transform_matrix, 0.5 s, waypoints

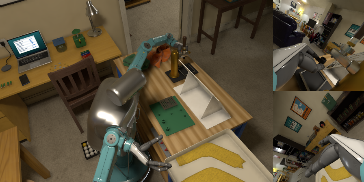R 408 -358 408, 93 37 0, 35 -89 -29, 96, tips 15 -12 123, 21 106 124, 4 106 125. L 470 597 136, 18 -93 -33, -98 -19 -1, 2, tips 16 -34 124, 16 -57 125, 6 -45 63. Base. Camera 461 -762 1223, -20 65 -73, 98 18 -11
right matrix: 0.105 0.353 0.930 0.408 -0.272 -0.889 0.368 -0.358 0.957 -0.292 0.003 0.408; gripper: 0.096; thumb: 0.015 -0.012 0.123; index: 0.021 0.106 0.124; middle: 0.004 0.106 0.125
left matrix: 0.050 -0.982 0.181 0.470 -0.322 -0.187 -0.928 0.597 0.945 -0.011 -0.326 0.136; gripper: 0.002; thumb: 0.016 -0.034 0.124; index: 0.016 -0.057 0.125; middle: 0.006 -0.045 0.063
base: 0.000 0.000 0.000

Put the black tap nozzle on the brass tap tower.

left matrix: 0.001 -0.999 0.041 0.481 -0.329 -0.039 -0.944 0.580 0.944 -0.013 -0.328 0.136; gripper: 0.000; thumb: 0.017 -0.048 0.119; index: 0.018 -0.044 0.120; middle: 0.006 -0.045 0.062
